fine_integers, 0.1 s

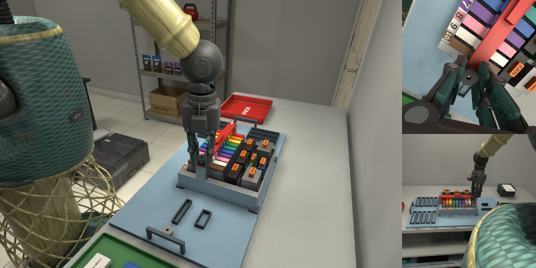R 658 -120 1012, 0 1 -100, 99 11 0, 21. Base. Camera 784 -605 1372, -22 83 -51, 97 25 -1
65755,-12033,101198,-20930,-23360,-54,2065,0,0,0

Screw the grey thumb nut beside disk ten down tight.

65673,-12058,101275,-22454,-21982,41,0,-1,6,2
